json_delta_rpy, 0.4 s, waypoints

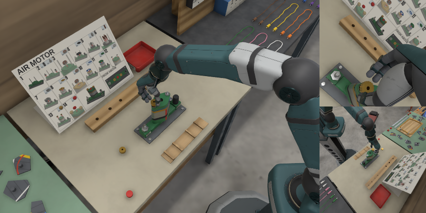R 522 -348 172, -21 20 -96, 73 -62 -29, 33, tips 16 21 125, 21 68 125, 4 70 126. Base. Camera 514 238 964, -2 -58 -82, -100 3 0

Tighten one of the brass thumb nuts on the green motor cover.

{"arm": {"position": {"x": 0.8, "y": 3.5, "z": 3.7}, "rotation": {"roll": 11.2, "pitch": 15.2, "yaw": 40.5}, "grip": 0.27, "thumb": {"thumb_x": -0.2, "thumb_y": 4.8, "thumb_z": -0.8}, "index": {"index_x": 0.0, "index_y": -0.9, "index_z": -0.5}, "middle": {"middle_x": 0.1, "middle_y": -1.2, "middle_z": -1.2}}}
